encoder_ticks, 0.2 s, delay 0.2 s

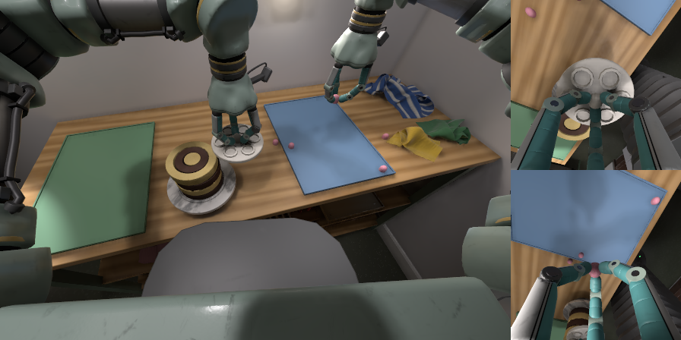R joints 108 39 -91 86 -121 126 4, 537 -244 223, 0 0 -100, -100 0 0, 14, tips 0 -16 145, 13 6 146, -13 7 146. L joints 109 18 -90 106 -107 110 -58, 420 21 202, 0 0 -100, -35 -94 0, 15, tips 0 15 146, 14 -9 146, -12 -8 145. Torso joints 306. Base. Camera 100 -5 511, 58 -3 -81, -5 -100 0
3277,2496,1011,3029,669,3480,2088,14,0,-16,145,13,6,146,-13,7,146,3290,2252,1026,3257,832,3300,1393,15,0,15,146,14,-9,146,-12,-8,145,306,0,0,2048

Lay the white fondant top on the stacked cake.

3277,2498,1011,3031,669,3479,2089,0,0,-3,139,1,-2,138,0,-3,138,3291,2251,1026,3257,833,3301,1394,0,0,0,138,-3,2,135,5,3,133,306,0,-1,2188
